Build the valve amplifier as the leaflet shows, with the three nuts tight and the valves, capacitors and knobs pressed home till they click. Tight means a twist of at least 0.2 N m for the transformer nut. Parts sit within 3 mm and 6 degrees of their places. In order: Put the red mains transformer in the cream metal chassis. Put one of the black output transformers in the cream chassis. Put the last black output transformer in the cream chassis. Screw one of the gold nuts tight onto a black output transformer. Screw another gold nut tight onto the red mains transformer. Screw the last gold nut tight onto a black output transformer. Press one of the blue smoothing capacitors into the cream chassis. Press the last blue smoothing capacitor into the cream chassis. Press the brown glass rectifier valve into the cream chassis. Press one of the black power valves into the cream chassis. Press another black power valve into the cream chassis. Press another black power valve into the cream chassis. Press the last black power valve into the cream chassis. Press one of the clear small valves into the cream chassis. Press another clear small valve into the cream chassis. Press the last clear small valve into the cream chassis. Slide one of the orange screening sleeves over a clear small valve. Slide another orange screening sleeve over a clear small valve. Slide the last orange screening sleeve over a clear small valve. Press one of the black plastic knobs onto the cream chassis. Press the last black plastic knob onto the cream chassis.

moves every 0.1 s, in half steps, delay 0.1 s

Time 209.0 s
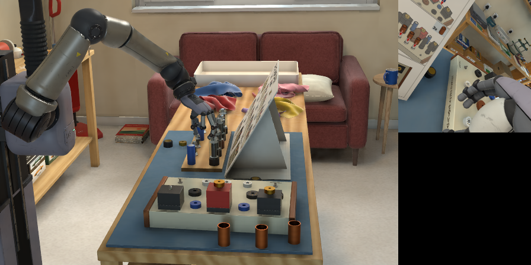C518 R497639673499600497577499437042t513512604i520567605m505567605r492534555e427557648

B459539501
B465534501
B474526500
B484516500
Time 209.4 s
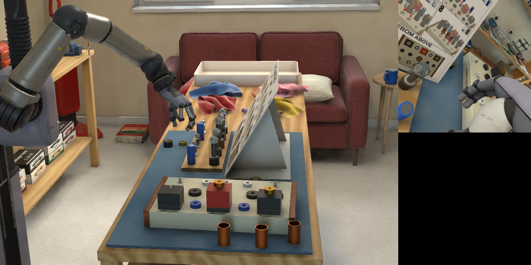C518 R482639693499600496578498437042t513512604i520567605m505567605r492534555e413557667

hold
hold
hold
hold
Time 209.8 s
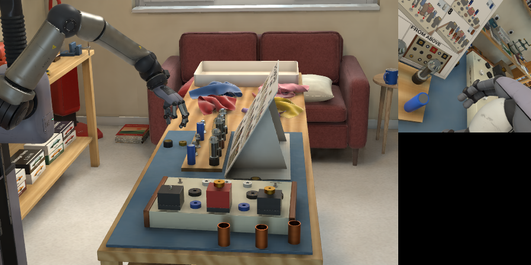C518 R479639697499600496578499437042t513512604i520567605m505567605r492534555e409557671

hold
hold
hold
hold
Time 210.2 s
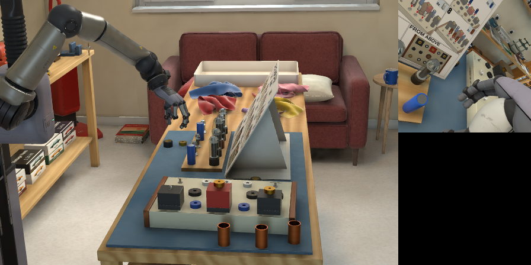C518 R479639697499600497578499437042t513512604i520567605m505567605r492534555e409557671

R500500532500476500500
R499500566500452500500
R497500594500430500500
R499500606500420500500e515510495
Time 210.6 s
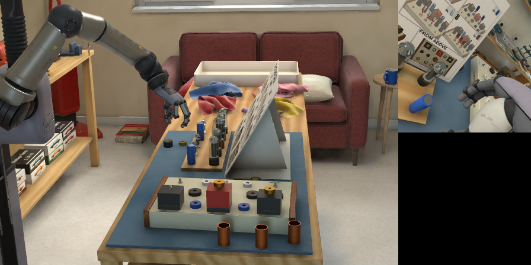C518 R480639701499600496584499446042t513512604i520567605m505567605r492534555e409557671

R501500611500414500500
R502500613501414502500
R505498616503414501500
R506498620503414501500
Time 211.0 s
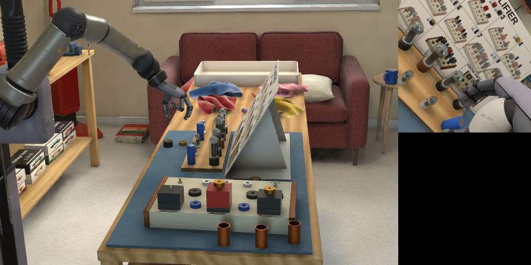C518 R480639719500600496600499492042t513512604i520567605m505567605r492534555e413560671

R508506618502412499500e559564495
R506522612502412499500e565580497
R504546596502412499500e568596496
R504570577502414499500e568614494
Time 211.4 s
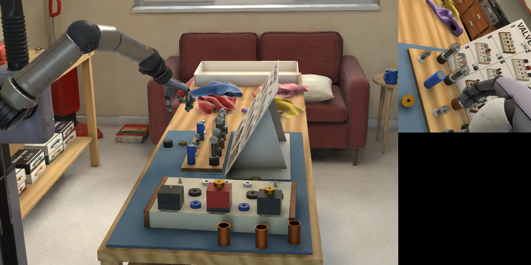C518 R481641740501600496590500543042t513512604i520567605m505567605r492534555e422569671

R503590552502416499500
R501598527502422499500
R499592511502442499500
R497576503500466500500
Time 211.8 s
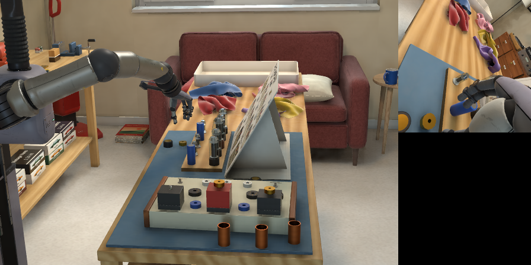C518 R482654752503600498558500581042t513512604i520567605m505567605r492534555e433590669

R496546501500486500500
R496522501
hold
hold
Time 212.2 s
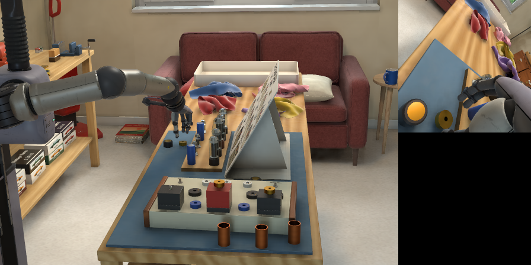C518 R482665752503600498545500589042t513512604i520567605m505567605r492534555e435599669

hold
R502520499
R504540501
R503544501
